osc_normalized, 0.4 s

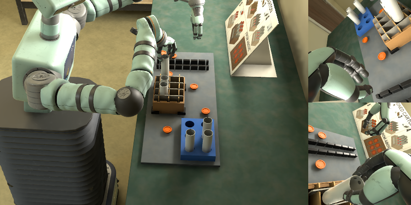R 483 40 193, -4 2 -100, 71 71 -2, 24, tips 14 20 105, 18 57 106, 4 56 105. L 598 218 173, 0 0 -100, -27 96 0, 12, tips 12 -27 104, 20 -52 105, 5 -52 105. Base. Camera 544 -1227 1146, -6 73 -68, 100 7 -2

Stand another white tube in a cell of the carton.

[0.005, 0.004, -0.053, 0.000, 0.000, 0.000, 0.78, 0.000, 0.000, 0.000, 0.000, 0.000, 0.000, 0.000, 0.000, 0.000, 0.000, 0.000, 0.000, 0.000, 0.000, 0.000, 0.69, 0.000, 0.000, 0.000, 0.000, 0.000, 0.000, 0.000, 0.000, 0.000, 0.000, 0.000, 0.000]
